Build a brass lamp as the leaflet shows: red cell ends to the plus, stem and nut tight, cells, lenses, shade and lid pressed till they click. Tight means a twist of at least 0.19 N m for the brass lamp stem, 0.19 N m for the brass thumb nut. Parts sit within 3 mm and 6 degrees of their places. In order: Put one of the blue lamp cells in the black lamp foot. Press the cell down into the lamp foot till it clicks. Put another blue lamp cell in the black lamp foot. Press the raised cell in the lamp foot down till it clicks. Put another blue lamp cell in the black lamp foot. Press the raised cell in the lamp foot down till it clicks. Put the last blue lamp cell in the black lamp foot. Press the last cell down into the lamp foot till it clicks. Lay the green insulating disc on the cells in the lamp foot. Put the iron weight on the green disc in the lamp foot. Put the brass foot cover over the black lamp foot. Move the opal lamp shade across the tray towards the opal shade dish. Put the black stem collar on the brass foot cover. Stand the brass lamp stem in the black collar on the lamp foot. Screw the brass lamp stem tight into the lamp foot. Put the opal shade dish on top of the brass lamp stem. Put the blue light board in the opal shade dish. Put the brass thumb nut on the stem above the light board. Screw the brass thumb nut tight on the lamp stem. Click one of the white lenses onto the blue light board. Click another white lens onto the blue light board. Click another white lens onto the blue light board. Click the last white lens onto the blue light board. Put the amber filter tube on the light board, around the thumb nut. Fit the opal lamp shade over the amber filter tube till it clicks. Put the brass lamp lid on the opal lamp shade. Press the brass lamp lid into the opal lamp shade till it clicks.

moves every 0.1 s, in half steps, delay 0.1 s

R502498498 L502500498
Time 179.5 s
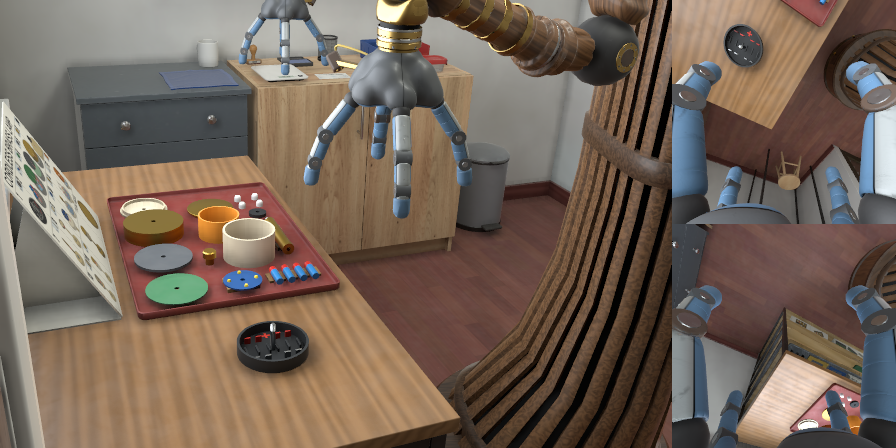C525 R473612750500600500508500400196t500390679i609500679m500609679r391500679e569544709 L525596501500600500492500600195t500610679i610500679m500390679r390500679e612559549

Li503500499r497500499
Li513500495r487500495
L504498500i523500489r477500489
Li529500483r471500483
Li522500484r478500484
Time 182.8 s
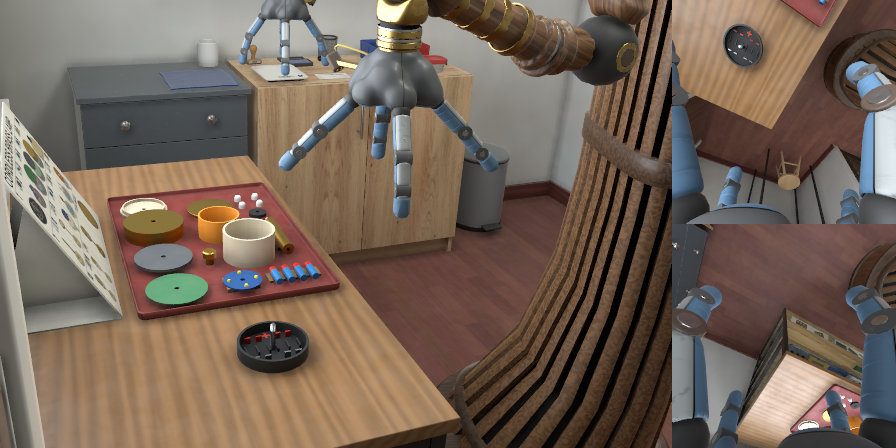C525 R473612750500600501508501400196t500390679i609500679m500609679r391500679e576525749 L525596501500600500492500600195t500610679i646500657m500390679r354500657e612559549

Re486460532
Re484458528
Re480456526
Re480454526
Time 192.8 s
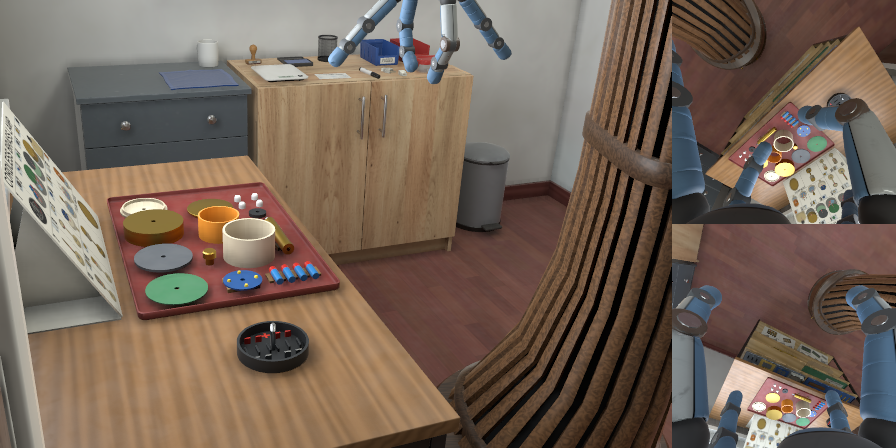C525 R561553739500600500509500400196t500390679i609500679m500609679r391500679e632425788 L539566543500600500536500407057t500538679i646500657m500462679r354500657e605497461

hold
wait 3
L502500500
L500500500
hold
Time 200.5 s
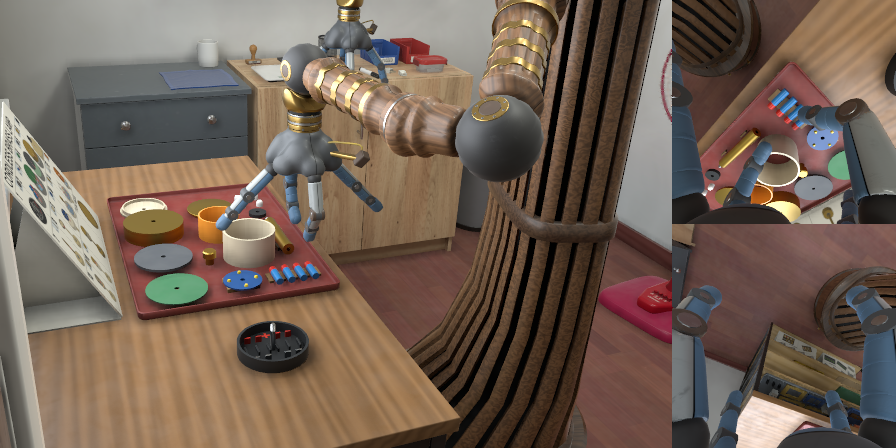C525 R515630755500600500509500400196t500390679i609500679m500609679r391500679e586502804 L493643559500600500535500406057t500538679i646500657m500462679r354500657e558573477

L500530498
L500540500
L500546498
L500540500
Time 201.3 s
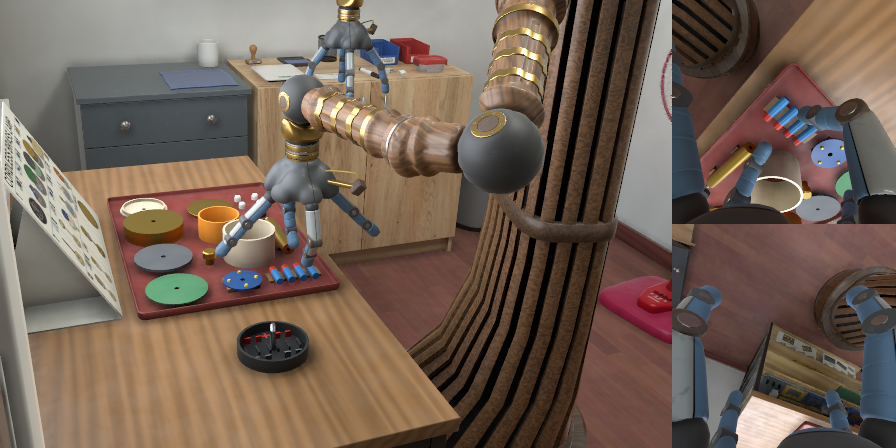C525 R515630755500600500509500400196t500390679i609500679m500609679r391500679e586502804 L493656559500600500535500406057t500538679i646500657m500462679r354500657e559578480

hold
hold
L500500498
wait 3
L502516496
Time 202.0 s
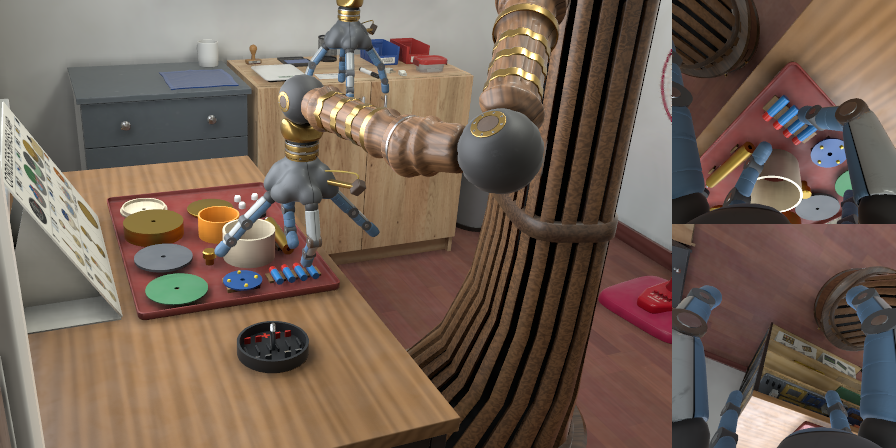C525 R515630755500600500509500400196t500390679i609500679m500609679r391500679e586502804 L492656559500600500535500406057t500538679i646500657m500462679r354500657e559578479

L500534494
L502540496
L502534498500500502500
L502518498
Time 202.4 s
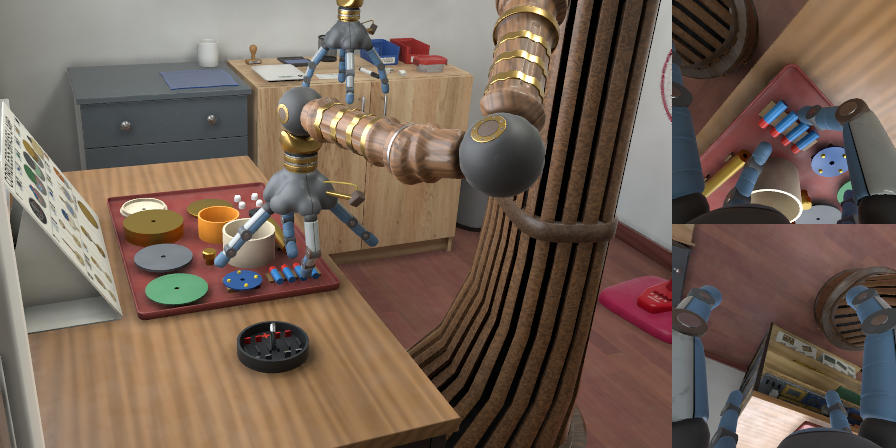C525 R515630755500600500509500400196t500390679i609500679m500609679r391500679e586502804 L492662559501600500535500406057t500538679i646500657m500462679r354500657e560580480

hold
L502500500
Lt500498500m500503500
Lt500492500m500508500
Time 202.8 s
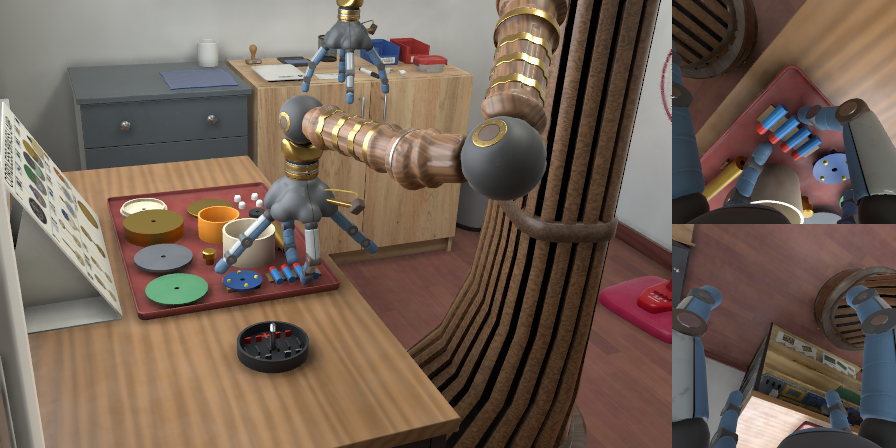C525 R515630755500600500509500400196t500390679i609500679m500609679r391500679e586502804 L492665559500600500535500406057t500538679i646500658m500462679r354500657e561581481

Lt500499500m500502499r501500501
Lt500497499i497500502m500505498r505500504
Lt500498499i495500504m500505498r507500506
Lt500497499i494500505r508500506
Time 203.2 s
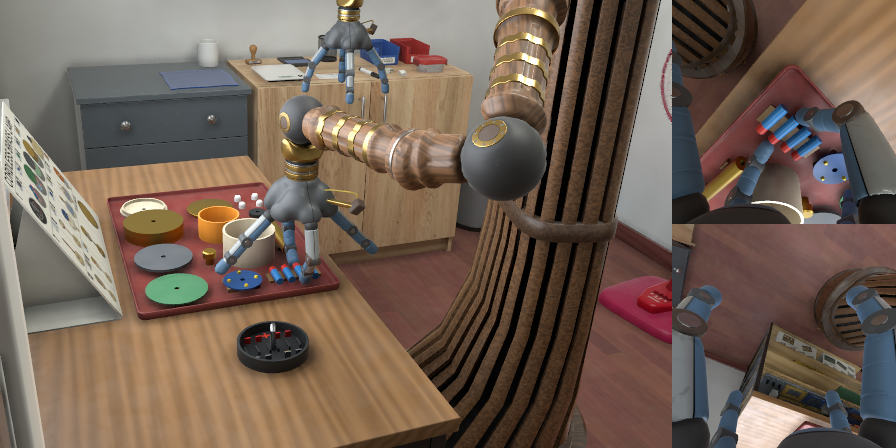C525 R515630755500600500509500400196t500390679i609500679m500609679r391500679e586502804 L492665559500600500535500406049t500535678i645500659m500466678r355500658e561581481

Li492500506r507500506
Li492500506r507500505
hold
L502496498i496500503
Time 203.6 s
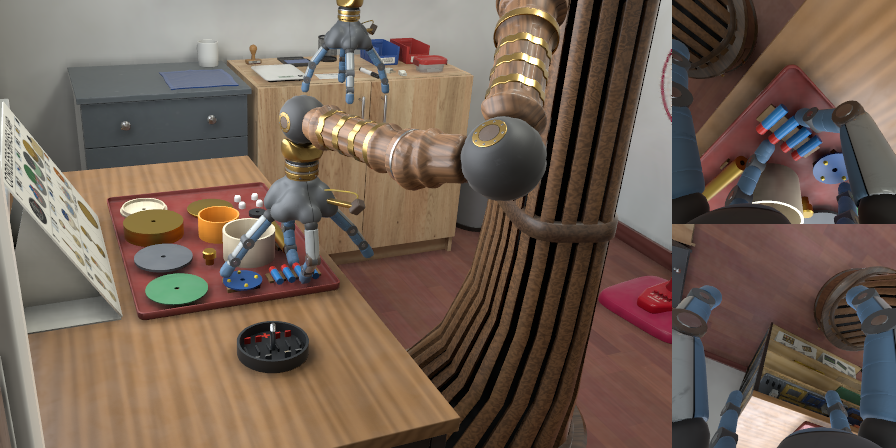C525 R515630755500600500509500400196t500390679i609500679m500609679r391500679e586502804 L492665559500600500535500406046t500534678i636500665m500468678r364500666e561581481

L502492496r502500501
L502484484
L502474468
L502472442
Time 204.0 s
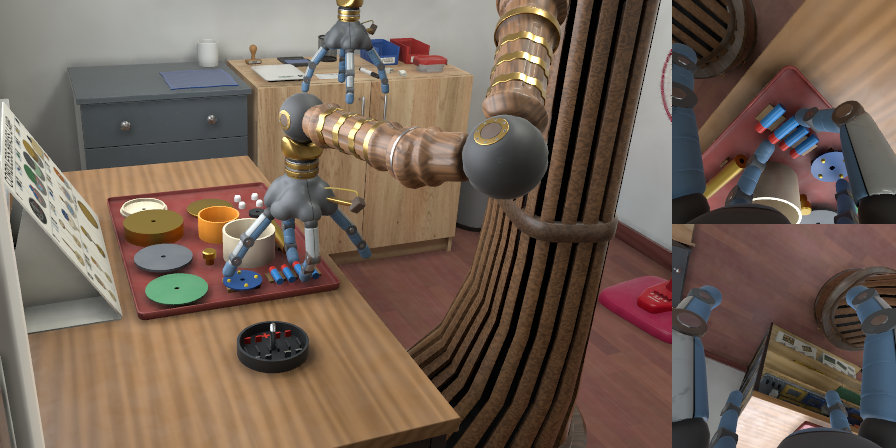C525 R515630755500600500509500400196t500390679i609500679m500609679r391500679e586502804 L492663557500600500535500406046t500534678i632500668m500468678r368500668e561580480

L500476418
L500480406
L500482402500498500500
L500484402
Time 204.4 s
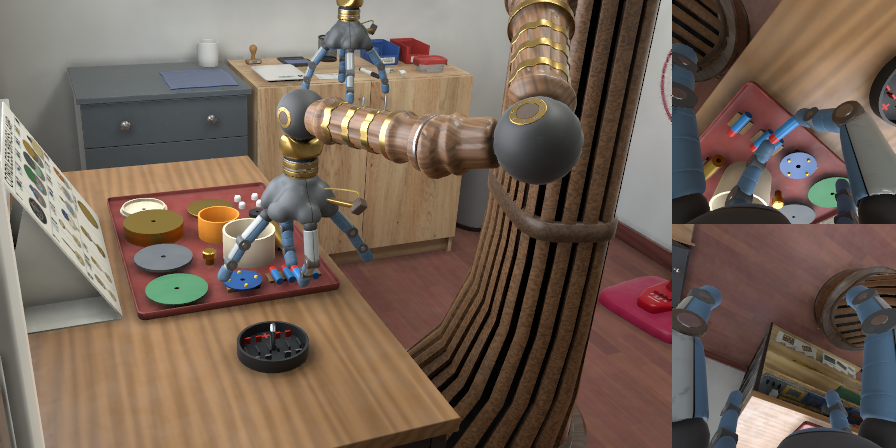C525 R515630755500600500509500400196t500390679i609500679m500609679r391500679e586502804 L492658541500600500535500406046t500534678i632500668m500468678r369500668e571572474

L500484402
L500484402
L502484402
L500486408
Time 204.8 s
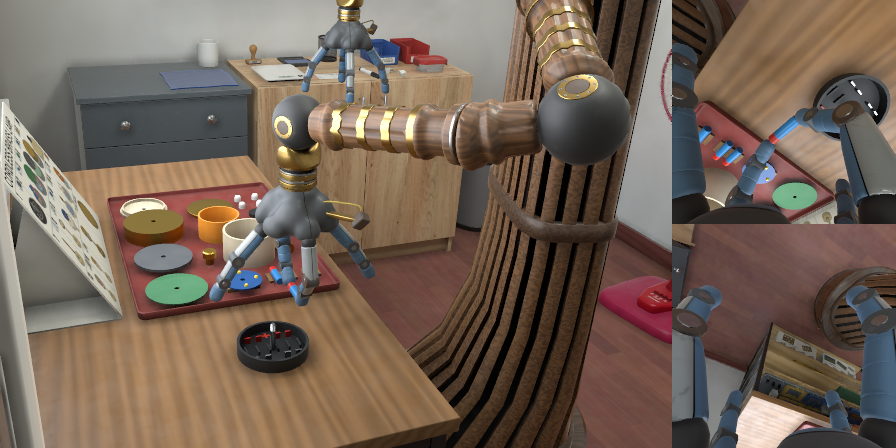C525 R515630755500600500509500400196t500390679i609500679m500609679r391500679e586502804 L492654519500600500536500407046t500534678i632500668m500468678r369500668e582563469

L500490414
L502502436498498500500
L502508460
L500506482
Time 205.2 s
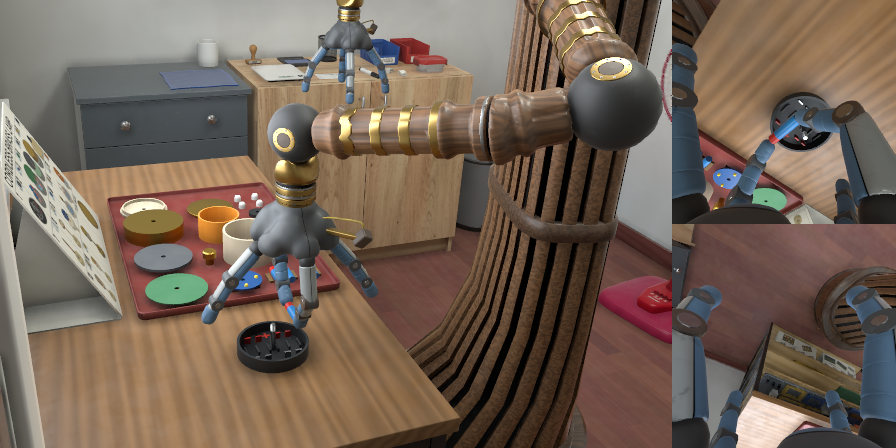C525 R515630755500600500509500400196t500390679i609500679m500609679r391500679e586502804 L492653501500600500536500407046t500534678i632500668m500468678r369500668e588558468

hold
hold
hold
hold
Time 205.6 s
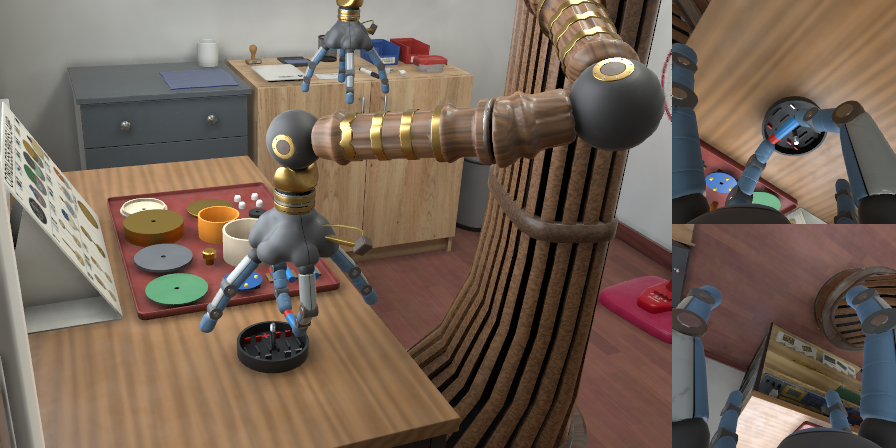C525 R515630755500600500509500400196t500390679i609500679m500609679r391500679e586502804 L492654499500600500537500407046t500534678i632500668m500468678r369500668e588558468

hold
hold
L502498502
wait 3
L504512504502502500500
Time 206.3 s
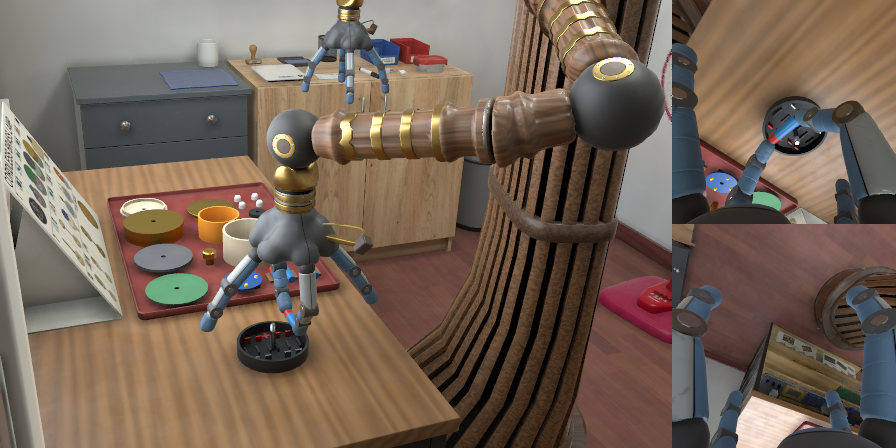C525 R515630755500600500509500400196t500390679i609500679m500609679r391500679e586502804 L492654499500600499537500407046t500534678i632500668m500468678r369500668e588558468

L504524508
L504528506500500500500
L504524502m500502499
L502514502t500499500m500501500
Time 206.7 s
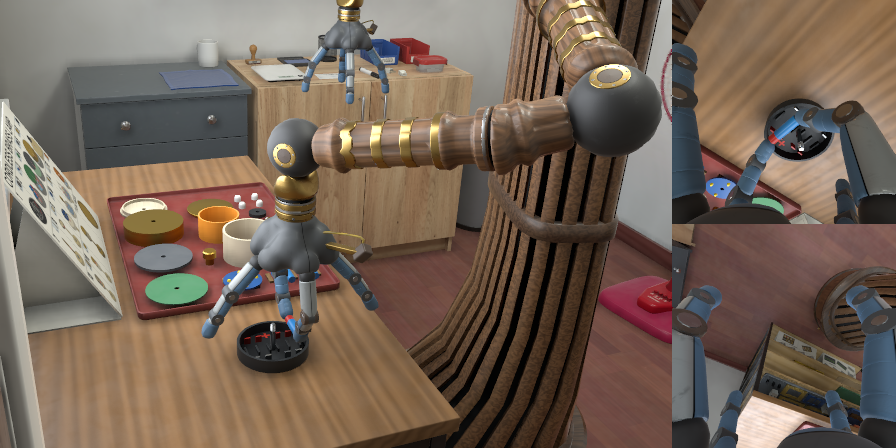C525 R515630755500600500509500400196t500390679i609500679m500609679r391500679e586502804 L492658500500600500536500407046t500534678i632500668m500468678r369500668e588561469

Lt500501500m500499500
Lt500502500m500499500
Lm500498500
Li506500496m500497500r494500496
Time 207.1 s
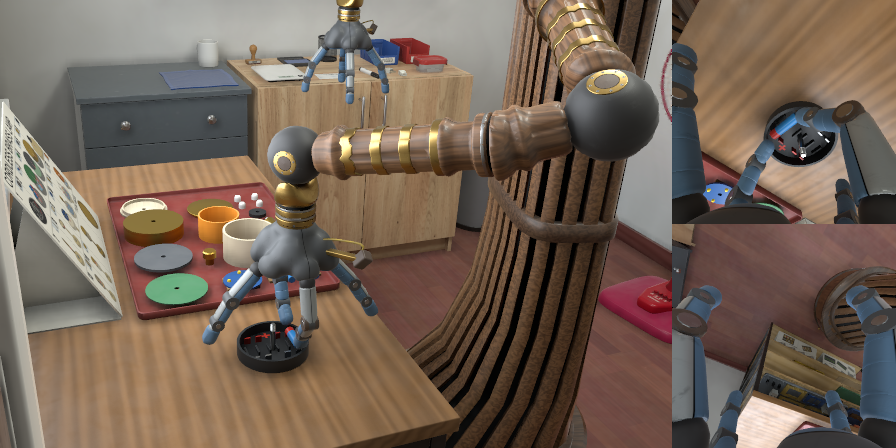C525 R515630755500600500509500400196t500390679i609500679m500609679r391500679e586502804 L492660500500600500536500407048t500535678i632500668m500467678r369500668e588562469

Lt500501500i510500493r490500493
L502492500i510500492r489500492
L502486500i507500494r492500494
L502482500i505500496r495500496
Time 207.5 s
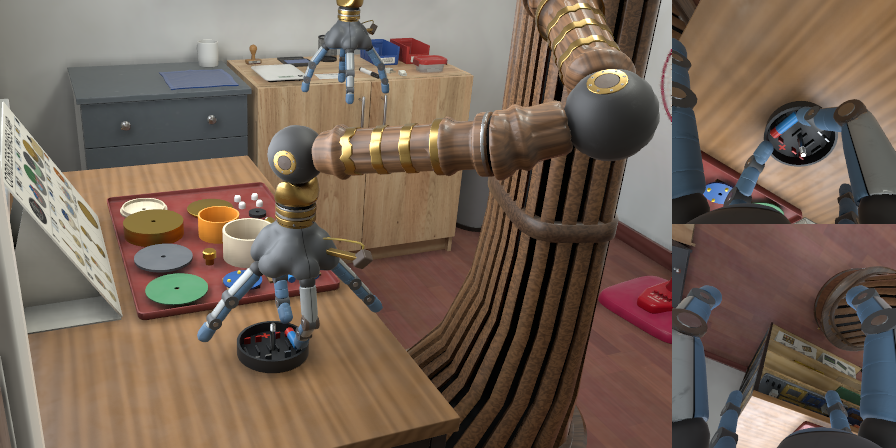C525 R515630755500600500509500400196t500390679i609500679m500609679r391500679e586502804 L492659500500600500536500407052t500536678i641500662m500464678r360500662e588562469

L502482500m500499501
L502488500r499500499
Li501500499r499500499
hold
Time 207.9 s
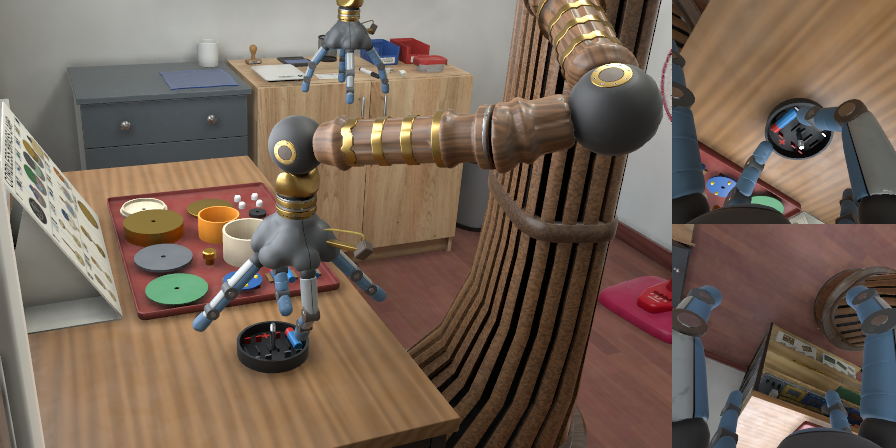C525 R515630755500600500509500400196t500390679i609500679m500609679r391500679e586502804 L492656500500600500536500407053t500536678i645500659m500463679r355500658e588560468

hold
Lt500496501m500506500
hold
L502498500t500495500m500506499
Lt500494500m500506500
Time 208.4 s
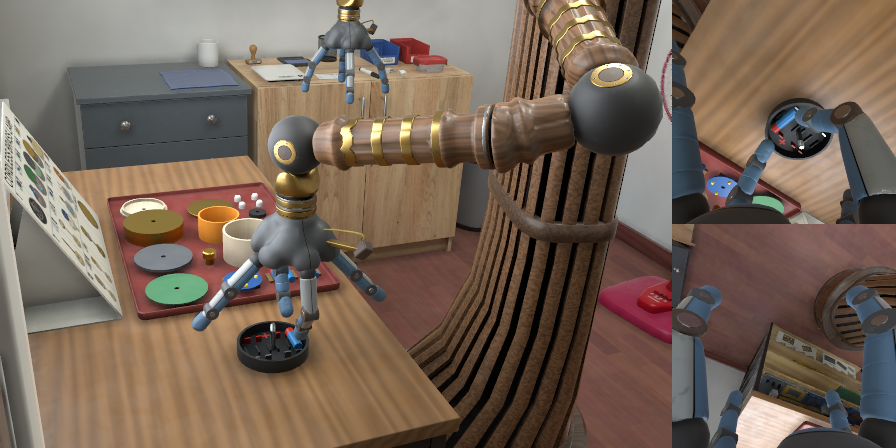C525 R515630755500600500509500400196t500390679i609500679m500609679r391500679e586502804 L492656500500600500536500407045t500533679i644500659m500468679r354500658e588560468

Lt500494500m500506500
Lt500495500m500505500
Lt500494500m500506500
Lt500494500m500506500
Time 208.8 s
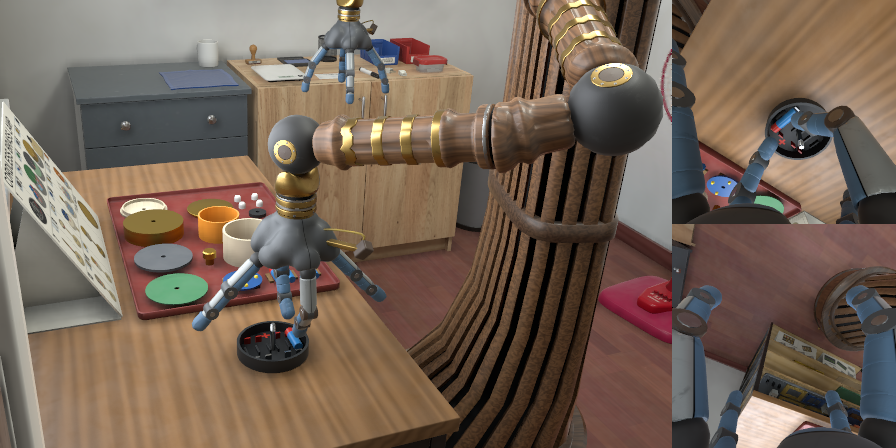C525 R515630755500600500509500400196t500390679i609500679m500609679r391500679e586502804 L492656500500600500536500407032t500526679i644500659m500474679r354500658e588560468

Lt500494500m500506500
Lt500494499m500506499
Lt500494500m500506500
Lt500495500m500506500
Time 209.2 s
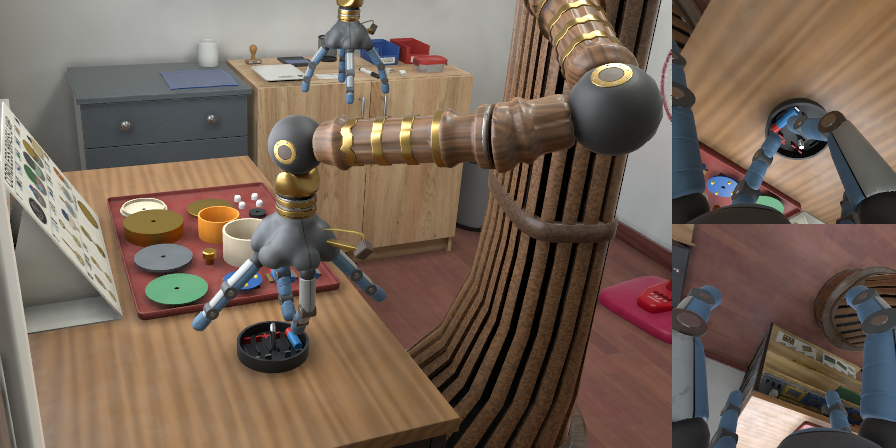C525 R515630755500600500509500400196t500390679i609500679m500609679r391500679e586502804 L492656500500600500536500407017t500518679i644500659m500481679r354500658e588560468

Lt500495500m500506500
Lt500494499m500506499
Lt500495500m500506500
Lt500495500m500506500
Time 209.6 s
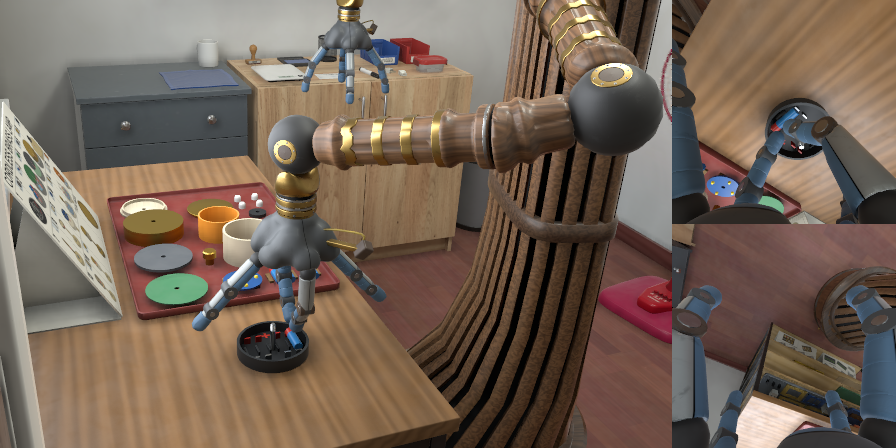C525 R515630755500600500509500400196t500390679i609500679m500609679r391500679e586502804 L492656500500600500536500407003t500511679i644500659m500488679r354500658e588560468

Lm500504499
Lt500494496i500500499m500510494r502500502
L502502500t500486492i497500502m500521487r506500505
L500508500t500479486i494500505m500530478r507500506
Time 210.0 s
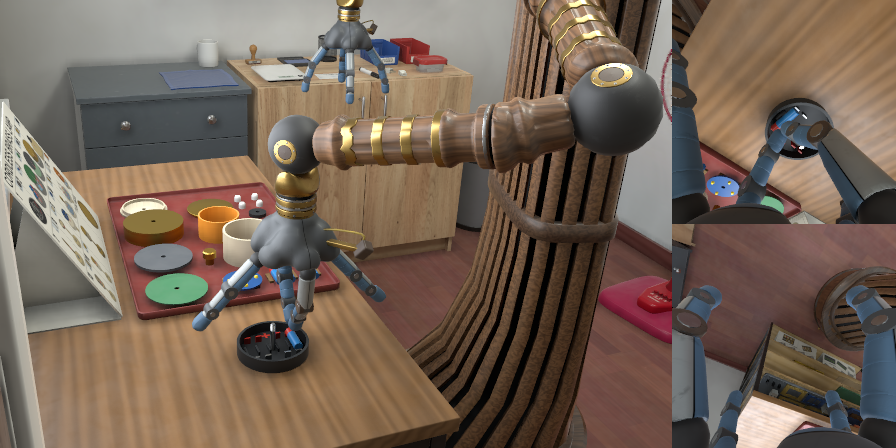C525 R515630755500600500509500400196t500390679i609500679m500609679r391500679e586502804 L492656500500600500536500407000t500507678i642500661m500492679r355500658e588560468

L500512500t500478485i494500505m500532476r508500506e494500500
L502514500i495500504r508500506
L502516500t500479486i495500503r508500506
L502516500i496500503r508500505
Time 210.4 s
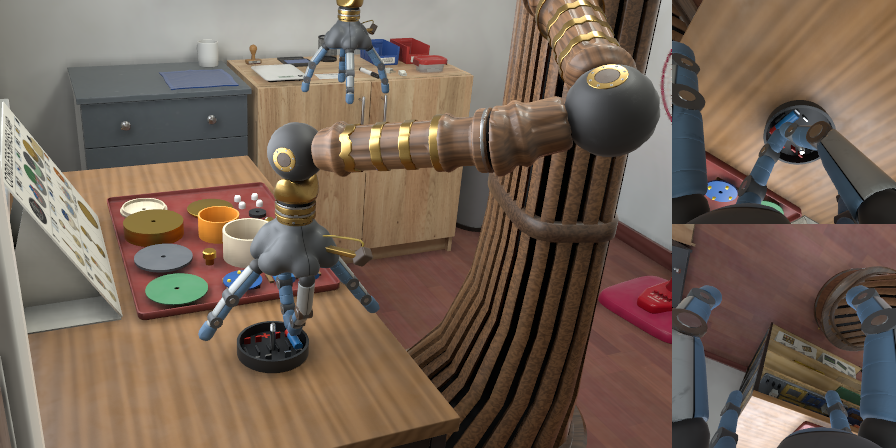C525 R515630755500600500509500400196t500390679i609500679m500609679r391500679e586502804 L492659500500600500536500407000t500506678i634500668m500493678r365500666e588560469

L502514500i497500502r508500505
L502516500i496500503r508500505
L502516500i498500501r508500505
L502514500m500531477r507500504
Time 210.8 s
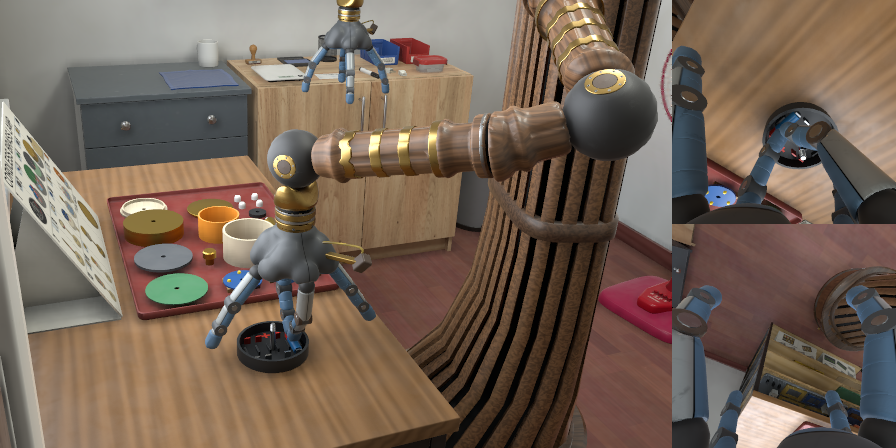C525 R515630755500600500509500400196t500390679i609500679m500609679r391500679e586502804 L492661500500600500536500407000t500506678i629500671m500493678r375500673e587562469

Lr504500502
Li497500502
L504510500i496500502r502500500
L504502500
L504492500r503500501
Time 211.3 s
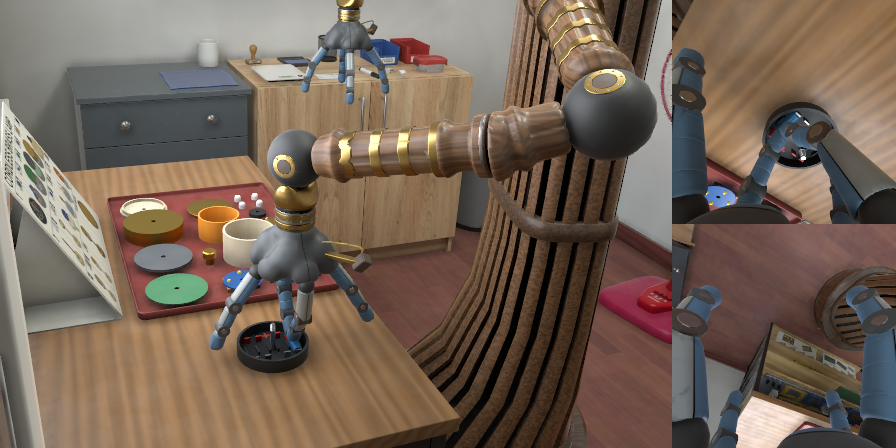C525 R515630755500600500509500400196t500390679i609500679m500609679r391500679e585502805 L492661500500600500536500407000t500506678i626500673m500493678r381500676e587562469

L504482500i497500502r503500501
L504474500t500484488i499500500m500526480r499500500
L502472500t500504498i509500494m500504492r487500493
L500478500t500524501i515500490m500478499r475500485
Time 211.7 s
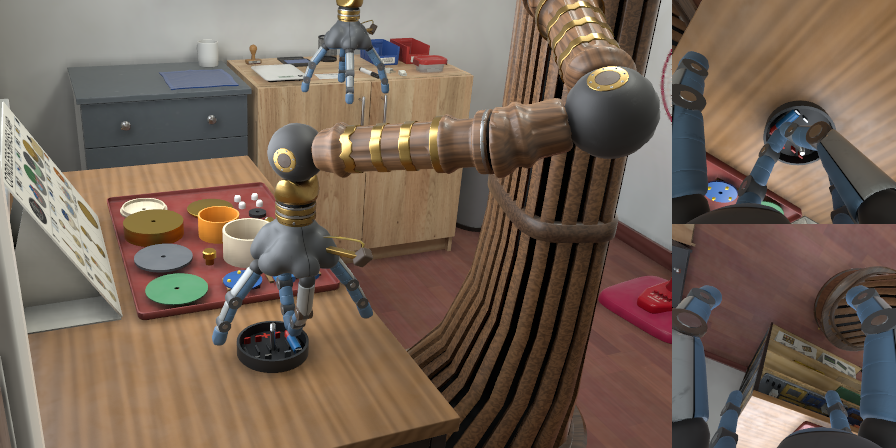C525 R515630754500600500509500400196t500390679i609500679m500609679r391500679e586502804 L492658500500600500536500407000t500506678i622500674m500493678r383500676e588561469

Lt500529502i516500489m500471502r477500485
L502498500t500519501i515500489m500471505r484500488
Lt500512500i510500492
hold
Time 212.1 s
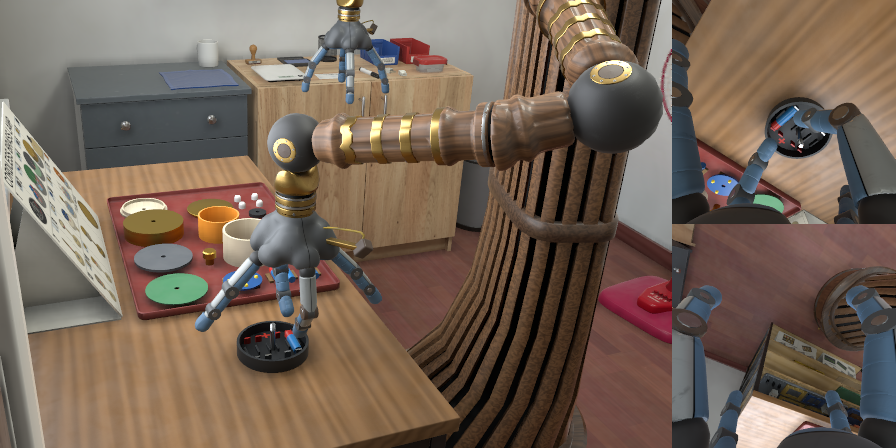C525 R515630755500600500509500400196t500390679i609500679m500609679r391500679e586502804 L492655500500600500536500407045t500533679i640500662m500468678r358500661e588559468

L502498502m500498500
L502486512i503500497r499500499
L504474526
L508474554
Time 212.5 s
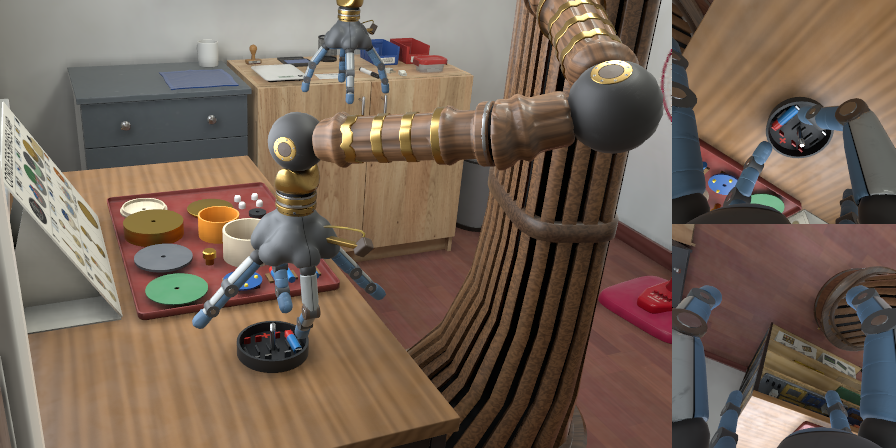C525 R515630755500600500509500400196t500390679i609500679m500609679r391500679e586502804 L492654501500600500536500407057t500538679i644500660m500462679r354500658e588559468

L510482582
L510490596
L512494600e460520508
L512498602e454522510
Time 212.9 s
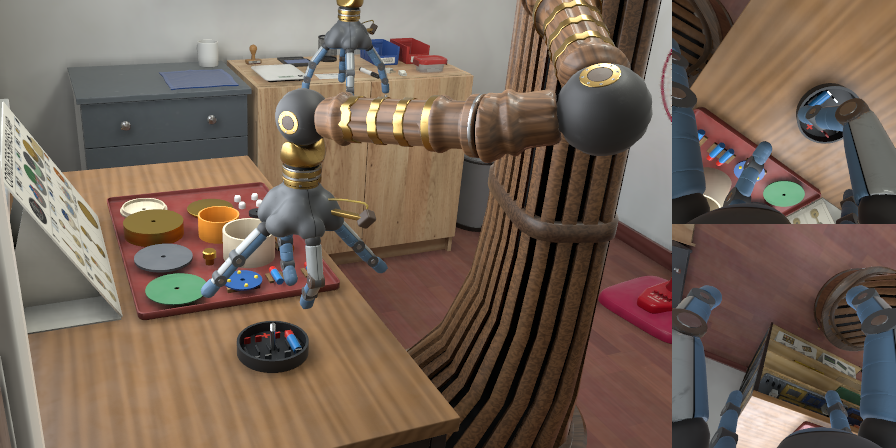C525 R515630755500600500509500400196t500390679i609500679m500609679r391500679e586502805 L494650517500600500536500407057t500538679i644500660m500462679r354500657e584561469

L512498602502502500500
L512498604
L512500602
L512506598
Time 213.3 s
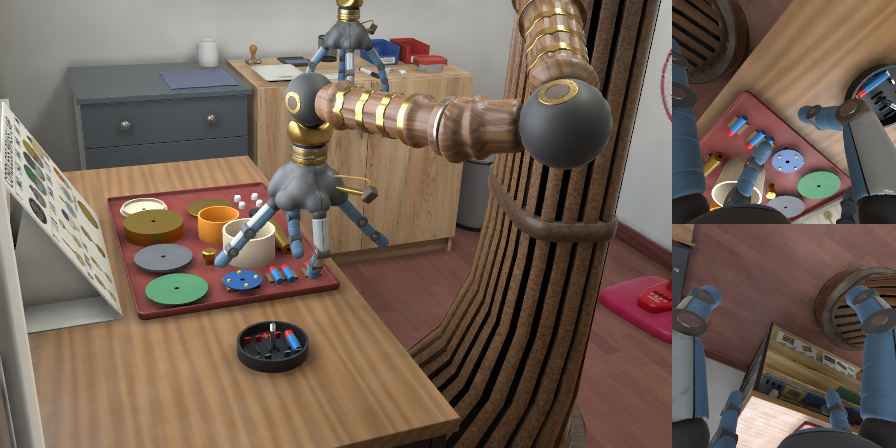C525 R515630755500600500509500400196t500390679i609500679m500609679r391500679e586502805 L496650540499600500536500407057t500538679i644500660m500462679r354500657e574567472

L510512590
L508522566
L506530536
L504522512500502500500
